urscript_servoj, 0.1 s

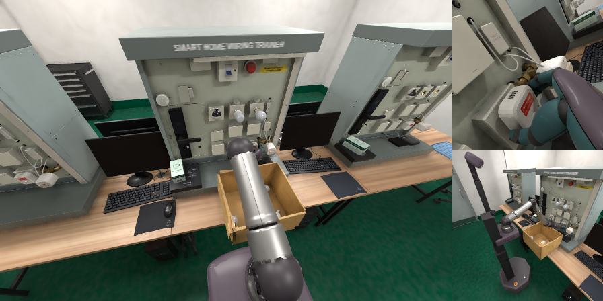R joints -1 72 -16 81 42 -51 66, 750 -205 248, 95 -5 -30, 0 -99 16, 59, tips 16 7 125, 24 83 126, 7 79 125, -10 43 56, -22 42 51. Torso joints 809. Base. Head -12 43. Camera 25 137 950, 71 -15 -68, -20 -98 0
servoj([-0.0213, 1.2594, -0.2806, 1.4218, 0.7357, -0.8932, 1.1551])
rq_move(97)
set_thumb([0.016, 0.007, 0.125])
set_index([0.024, 0.083, 0.126])
set_middle([0.007, 0.079, 0.125])
set_ring([-0.010, 0.043, 0.056])
set_little([-0.022, 0.042, 0.051])
set_torso([0.809])
set_base([0.000, 0.000, 0.0000])
set_head([-0.2020, 0.7511])

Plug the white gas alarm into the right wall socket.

servoj([-0.0249, 1.2587, -0.2825, 1.4167, 0.7513, -0.8810, 1.1307])
rq_move(137)
set_thumb([0.017, 0.035, 0.122])
set_index([0.023, 0.077, 0.126])
set_middle([0.006, 0.059, 0.119])
